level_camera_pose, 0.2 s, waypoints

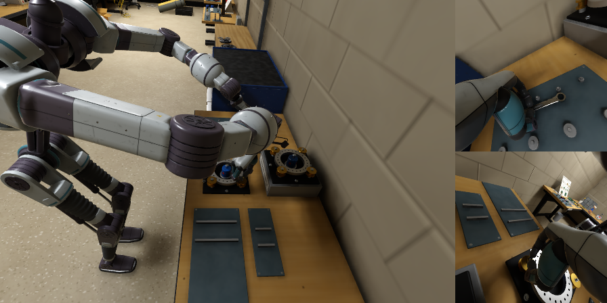R 116 692 618, 0 100 -1, -79 -1 -62, 0, tips 24 43 134, 28 70 136, 9 56 79. L 160 741 1029, -7 99 -8, -98 -8 -15, 0, tips 24 -42 134, 28 -68 136, 9 -56 79. Base. Camera 1554, 6 66 75, 100 -8 0
R529673404500600499421499438000t500500500i500500500m500500500 L540685507493599492402492485000t500500500i500500500m500500500 B500500500

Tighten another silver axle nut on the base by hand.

R529673405499600499421499438000t501509496i502491495 L540687507493599491401492485000t501492496i500505497 B501499500
